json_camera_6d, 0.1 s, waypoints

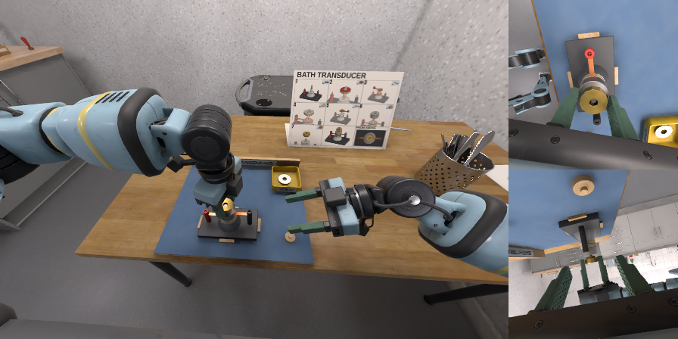R 87 100 390, -90 25 34, -6 72 -69, 66. L -70 88 417, 0 69 72, 38 -67 64, 42. Base. Camera 477, 0 -69 -72
{"right": {"position": [0.087, 0.100, 0.390], "rotation": [0.422, 0.645, 0.637, -0.062, 0.722, -0.689], "gripper": 0.066}, "left": {"position": [-0.070, 0.088, 0.417], "rotation": [-0.926, -0.273, 0.262, 0.378, -0.671, 0.638], "gripper": 0.042}, "base": [0.000, 0.000, 0.000]}

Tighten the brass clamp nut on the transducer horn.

{"right": {"position": [0.087, 0.101, 0.390], "rotation": [0.421, 0.646, 0.637, -0.062, 0.721, -0.690], "gripper": 0.066}, "left": {"position": [-0.070, 0.087, 0.417], "rotation": [-0.924, -0.276, 0.266, 0.384, -0.669, 0.637], "gripper": 0.030}, "base": [0.000, 0.000, 0.000]}
